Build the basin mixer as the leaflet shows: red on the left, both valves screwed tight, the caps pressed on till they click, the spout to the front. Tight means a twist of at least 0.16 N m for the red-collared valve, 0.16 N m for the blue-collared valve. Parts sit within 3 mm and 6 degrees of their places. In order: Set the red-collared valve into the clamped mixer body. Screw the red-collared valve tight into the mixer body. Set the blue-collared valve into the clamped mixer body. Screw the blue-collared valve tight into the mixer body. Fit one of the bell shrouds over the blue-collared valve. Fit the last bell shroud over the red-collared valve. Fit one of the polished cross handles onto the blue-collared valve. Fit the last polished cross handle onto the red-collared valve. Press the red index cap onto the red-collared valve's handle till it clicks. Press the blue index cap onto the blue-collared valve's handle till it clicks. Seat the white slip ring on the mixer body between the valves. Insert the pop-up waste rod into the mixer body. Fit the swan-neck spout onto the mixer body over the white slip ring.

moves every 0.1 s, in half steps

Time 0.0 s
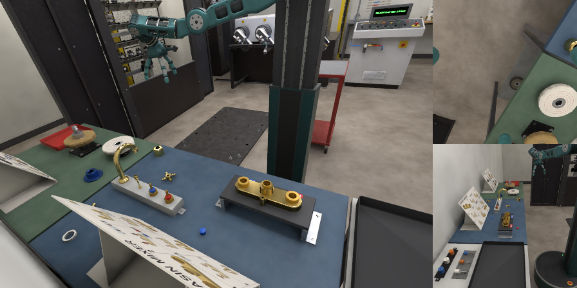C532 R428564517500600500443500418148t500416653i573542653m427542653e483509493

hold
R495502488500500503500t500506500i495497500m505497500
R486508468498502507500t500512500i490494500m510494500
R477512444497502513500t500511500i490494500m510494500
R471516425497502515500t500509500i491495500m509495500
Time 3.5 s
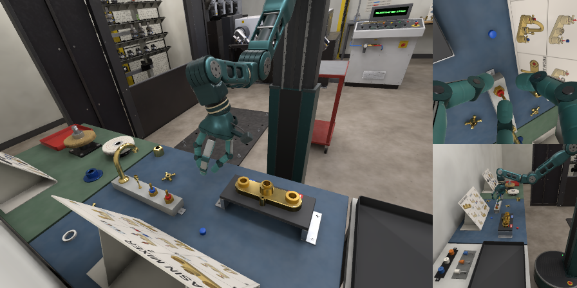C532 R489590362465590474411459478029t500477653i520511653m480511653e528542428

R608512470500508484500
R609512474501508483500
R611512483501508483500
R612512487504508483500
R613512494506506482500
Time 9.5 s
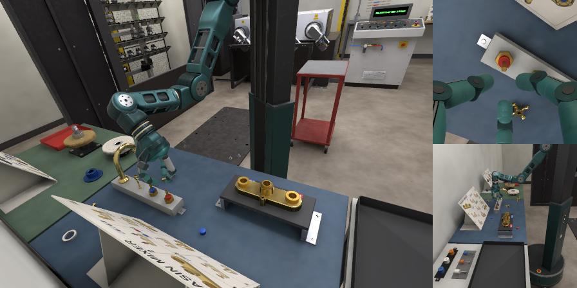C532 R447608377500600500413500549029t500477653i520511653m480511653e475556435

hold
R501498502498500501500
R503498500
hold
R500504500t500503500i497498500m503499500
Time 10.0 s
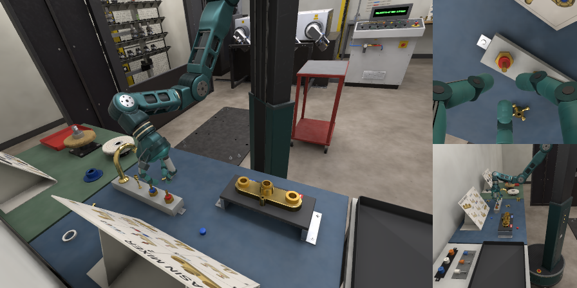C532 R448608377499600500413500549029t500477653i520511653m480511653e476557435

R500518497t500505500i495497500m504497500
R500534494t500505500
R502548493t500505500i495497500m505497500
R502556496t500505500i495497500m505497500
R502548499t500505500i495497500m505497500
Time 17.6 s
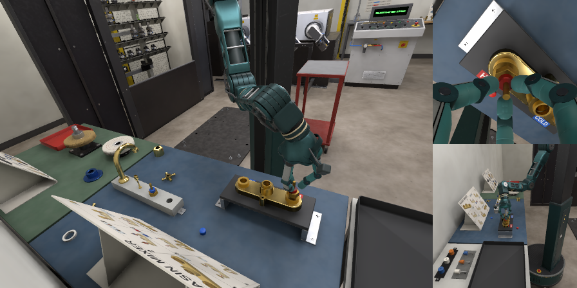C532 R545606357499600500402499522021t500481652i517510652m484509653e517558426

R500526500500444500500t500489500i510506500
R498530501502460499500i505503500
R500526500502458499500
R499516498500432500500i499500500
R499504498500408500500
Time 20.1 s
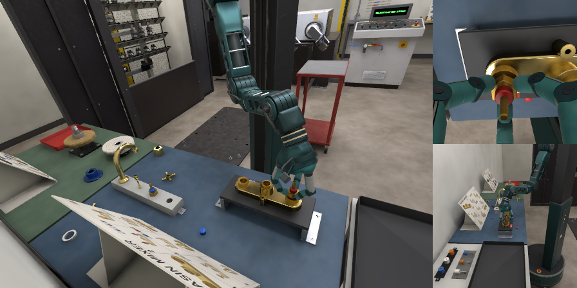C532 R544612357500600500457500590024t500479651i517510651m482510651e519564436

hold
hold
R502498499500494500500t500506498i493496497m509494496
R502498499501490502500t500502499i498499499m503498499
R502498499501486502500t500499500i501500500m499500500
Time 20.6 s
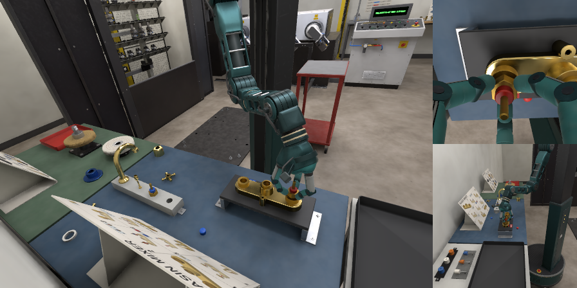C532 R544612357500600500454500589025t500479651i518510651m482510652e519564436

R502498499500476500500t500499500i501501500m499501500
R500500500500442500500t500498500i501501500m498501500
R500500500501408502500t500497500i501501500m498501500
R499500498501390502500t500498500
R499500498502386499500i500500499
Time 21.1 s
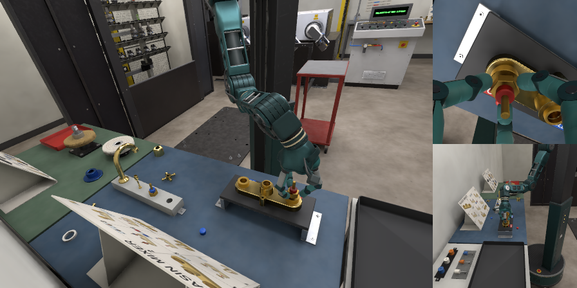C532 R544612357499600500408499538032t500475651i521512652m479512652e517561430

R499500498502386499500
R500500500502386499500t500499500i501501500m499501500
R502500499500386500500i502501501m498501500
R502498499500388500500t500498501i503502501
R500498500503390500500m498501500
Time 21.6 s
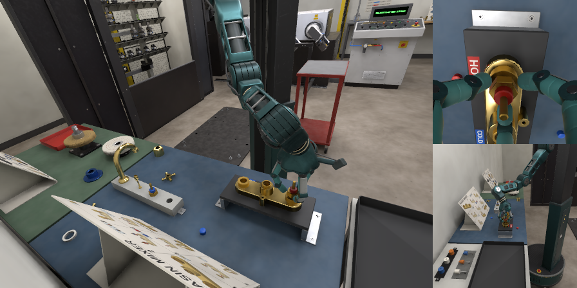C532 R544612356500600499421499439035t500474652i522513652m477513652e519547413

R500498500503398500500i502501501
R501498502501432502500t500499500
R501500502500470500500
hold
hold
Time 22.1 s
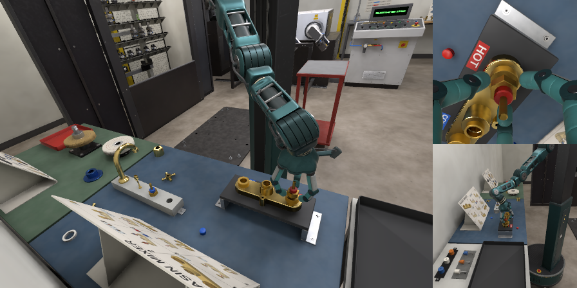C532 R544612356500600500452500412038t500473652i524514653m476514652e523534403

R498498501
hold
R500502500500502500500t500504500i496498500m503498500
R500502500500508500500t500510500i491495500m508495500
R501502502500512500500t500501500i498499499m502499500
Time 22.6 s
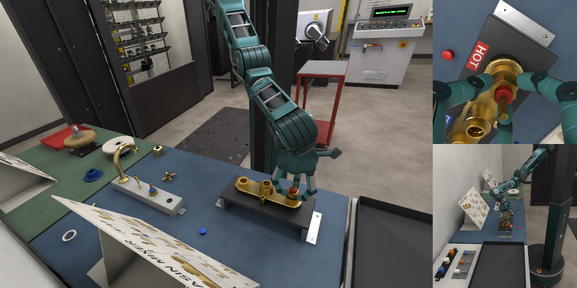C532 R544612357500600500448500414027t500478653i519511653m480511652e523535404

R500502503500516500500t500504498i493496497m506496497
R500500500500534500500t500507497i490494495m510494495
R499500498500570500500t500509497i489494495m511494495
R499500498500600500500t500505498i493496497m507496497
R500500500499612498500t500505498m508495497
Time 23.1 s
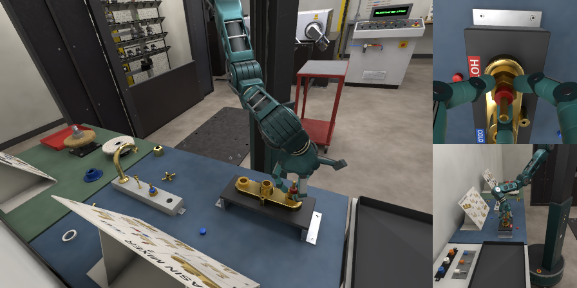C532 R544612356499600500410499457024t500479652i517510651m482511651e519546412

R500500500497614500500t500507497i492495496m509495496
R500500500500614500500t500508497i490495495m511494495
R501500502500614500500t500508496m511493494
R501500502497614500500
R501500502497612500500i490494495
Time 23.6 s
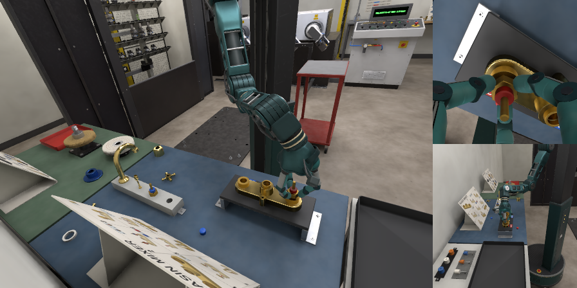C532 R544612357499600500418499557024t500479651i517510651m482510651e517561429

R501498502499610498500
R502498499499592498500
R502498499498552501500
hold
hold
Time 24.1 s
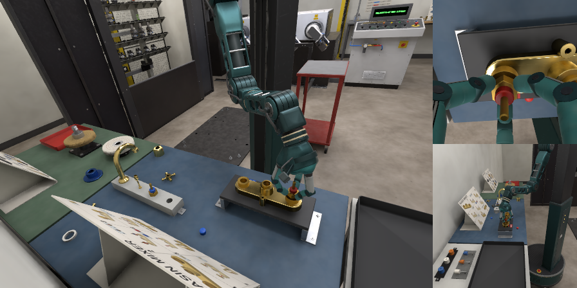C532 R544612357500600500458500591024t500479651i517510651m482510651e519564436

R502498499500496500500t500506498i491495496m509494496
R502498499500490500500t500503499i496498498m504498498
R502498499500484500500t500499500i501500500m499500500
R502498499501474502500t500499500
R500500500501440502500t500498500i501501500m499501500
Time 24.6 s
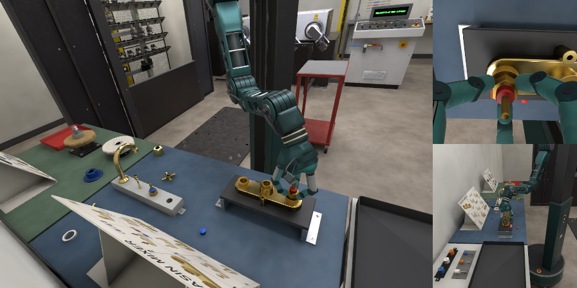C532 R544612357499600500443500582027t500478651i519511652m481511652e519563435

R500502500501406502500t500497500i501501500m498501500
R500502500502390499500
R499500498502386499500
R499500498502386499500i500500499
R502500499502386499500i501501499m499500500
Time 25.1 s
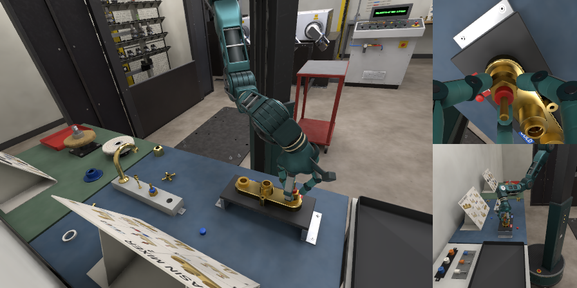C532 R544612357499600500400499496031t500475651i520512651m479512652e517556423

R502498499502386499500t500499500i502501500m499501500
R500498500501386502500t500498501i503501501m498501501
R500498500501392502500
R500500500502400499500
R501498502502430499500t500499500
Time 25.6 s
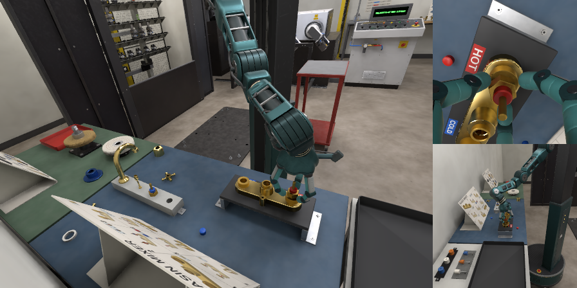C532 R544612356500600500446500416036t500473652i523513652m477513653e522538405

hold
R500500503501494502500
hold
Rm499500500
Rm501499500
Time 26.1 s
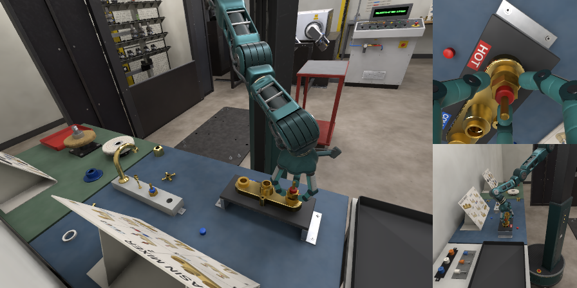C532 R544612357500600500452500412037t500473652i523513652m477513653e523533402

R499500498500504500500t500506500i495497500m506496500
R500500500500508500500t500511500i491495500m509495500
R500500500500514500500t500501500i498499500m502499499
R500500500500520500500t500503498i494497497m506496496
R500502500497548500500t500506496i492495495m510494494
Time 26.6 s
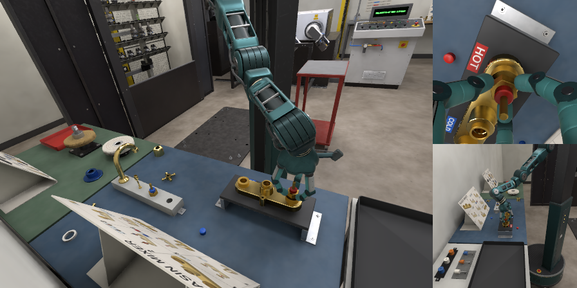C532 R544612356499600500440500420026t500478652i518510652m482510652e522536404

R500502500497584500500t500506498i493496497m508495497
R500500500499606498500t500506498m509495497
R500500500499614498500t500507498i492496497m510494496
R500500500499614498500t500508497i491495496m511493495
R501500502500614500500t500509496i489494494m513493493
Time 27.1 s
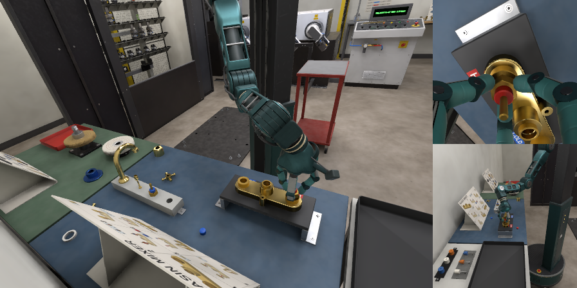C532 R544612357499600500400499505024t500478652i517510651m482510652e517555421

R501500502500614500500
R503500500497614500500
R503500500497612500500
R503498500497610500500
R502498499497580500500
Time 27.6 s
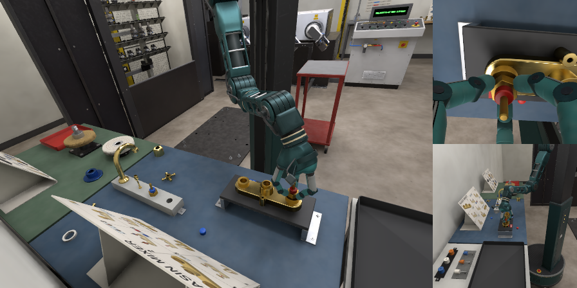C532 R544612357500600500451500587024t500479651i517510651m483510652e518563435

R503498497498536501500
hold
R502498496500500500500
hold
Rt500507497i490494495m511493494
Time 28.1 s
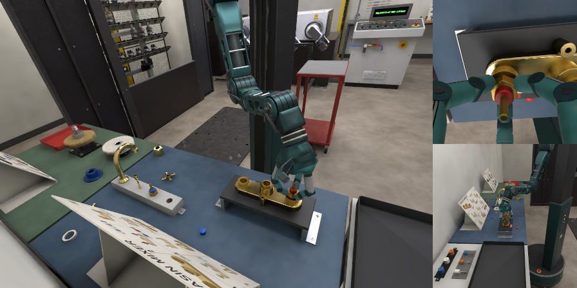C532 R544612357500600500458500591024t500479651i517510651m483510652e519564436

R502498499501496502500t500503499i495497498m505497498
R502498499501490502500t500499500i501500500m499500500
R500498497500484500500
R502500499500478500500t500498500i501501500m499501500
R500500500501450502500t500497500i501501500m499501500
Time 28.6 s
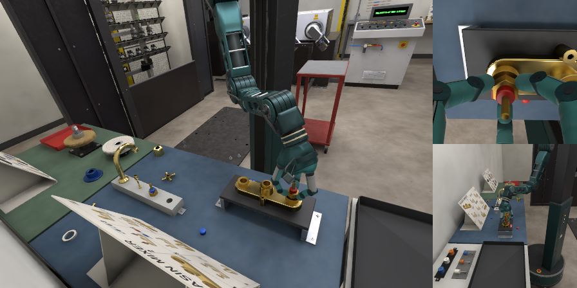C532 R544612357500600500446500584028t500477652i519511652m481511652e519563435

R500500500501414502500i502501500m498501500
R499502498501394502500t500499500
R499500498502388499500i501501499
R499500498502386499500m500500499
R500500500502384499500m499500500
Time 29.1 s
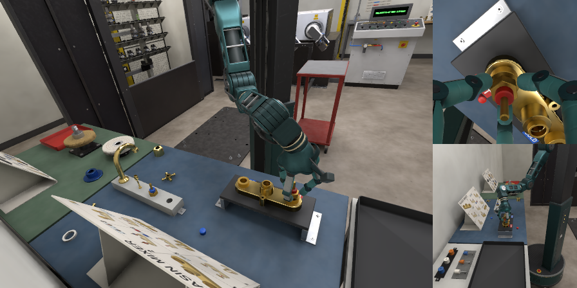C532 R544612356499600499400499502032t500475652i521512651m479512652e517557424

R500500500502386499500t500499501i502501501m498501500
R500498500503386500500t500498501
R500498500501392502500i502501501
R502498499500400500500
R501498502502420499500t500499500
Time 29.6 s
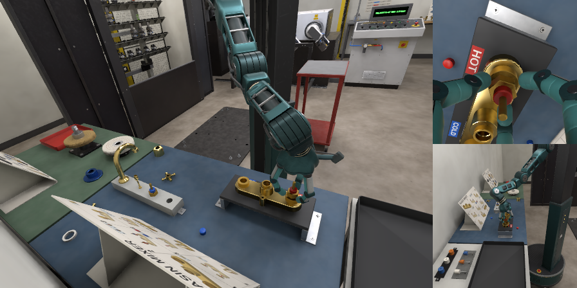C532 R544612356500600499442499418036t500474652i523513652m477513652e521540406

R501498502503456500500
R500500503501486502500m499500500
hold
hold
hold
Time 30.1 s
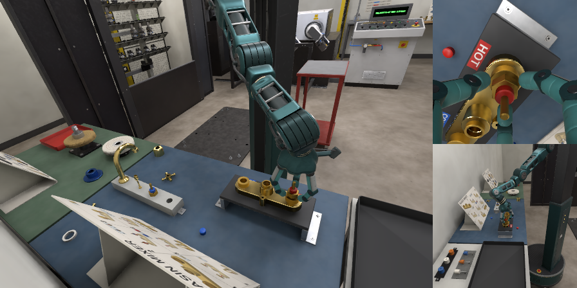C532 R544612357499600500453500412037t500473652i523513652m476514652e523533402

R502500499500506500500t500504500i497498500m503498500
R502500499500510500500t500510500i492495500m508495500
R500500500500516500500t500502500i498499500m502499500
R498500501499526498500t500505498i493496497m507496497
R499502498499558498500t500508496i490494495m510494495
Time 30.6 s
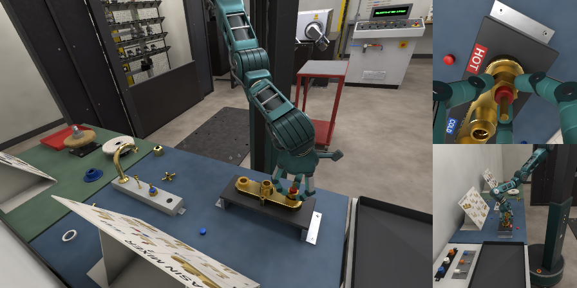C532 R544612357500600500438500421026t500478652i518510651m481511652e522537405

R499502498500592500500t500511495i488493494m512493494
R500500500500610500500t500509497i491495496m510494496
R500500500497614500500t500510496i490494495m511494495
R500500500497614500500
R500500500499614498500
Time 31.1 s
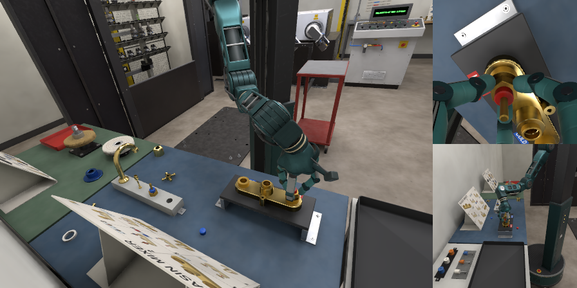C532 R544612356499600500401499511024t500479652i517510651m482510651e517555422

R500500500500614500500
R501498502500614500500
R501498502497614500500
R503498500497604500500
R502498499497566500500
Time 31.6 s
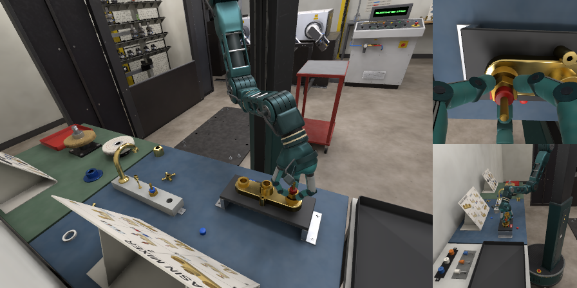C532 R544612357500600500453500588024t500479652i517510651m482510651e518563435

hold
R503498497500504500500
hold
hold
R502498499500494500500t500507497i492495496m508495496
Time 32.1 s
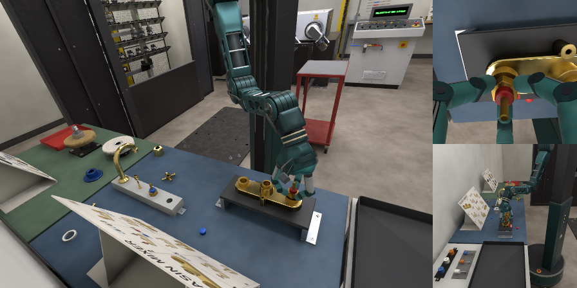C532 R544612357500600500457500590024t500480652i517510651m482510651e519564436

R502498499500488500500t500502499i497498499m503498499
R502498499501484502500t500499500i501500500m499500500
R502498499501474502500t500499500i501501500m499501500
R502500499501442502500t500498500i501501500m499501500
R500502500503408500500t500497500i501501500m498501500
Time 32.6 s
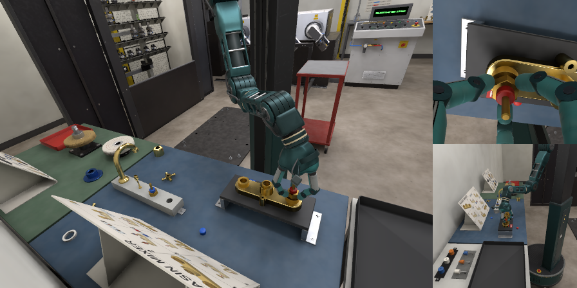C532 R544612357499600500430499571029t500478652i519511652m480512652e518563434

R500500500502388499500t500497500i502501500m498501500
R500500500502386499500i502501499m498501500
R500500500502386499500t500499500
R500500500502386499500t500499500i501501500
R500500500502386499500t500498500i502501501
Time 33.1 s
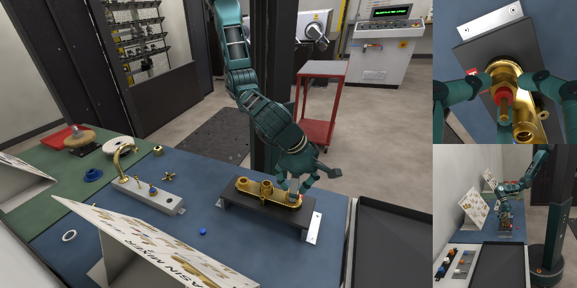C532 R544612356499600499403499475034t500475652i522512651m478513652e517554420

R500498500503386500500m499501500
R500498500503396500500
R502498499502404499500
R501498502502428499500
R501498504501464502500i501501500
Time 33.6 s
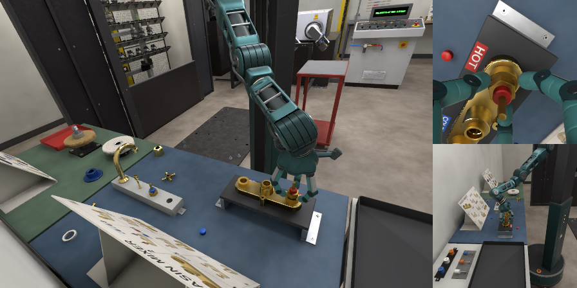C532 R544612356500600500452500412036t500473652i523513652m477513652e523534403

hold
R498500501500500500500
hold
hold
R500500500500506500500t500504500i496498500m504498500
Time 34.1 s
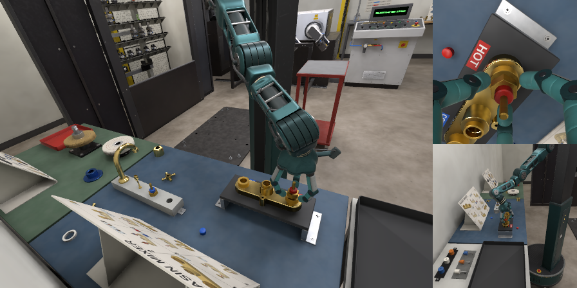C532 R544612356500600500453500412037t500473652i524514652m477513652e523533402

R500500500500510500500t500510500i491495500m509495500
R500500500500516500500t500510500i491495500m509495500
R500500500500526500500t500502499i496498498m503498498
R500502500498558501500t500505496i494497496m507496495
R499502498498592501500t500509494i489494493m512493492
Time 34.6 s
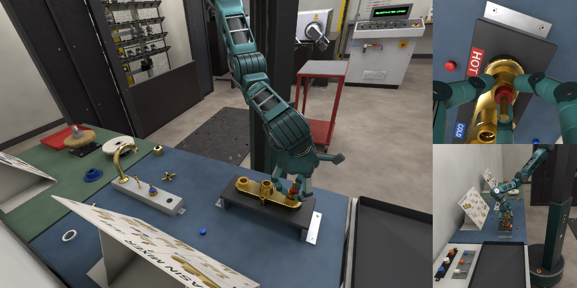C532 R544613357499600500426499433025t500479652i517510651m482510651e521540407

R500500500499610498500t500506497i495497497m507496496
R500498500499614498500t500506497i494496497m508495496
R500498500499616498500t500507497i493496497m509494496
R500498500499614498500t500509497i491495496m511493495
R503498500497612500500m510493495
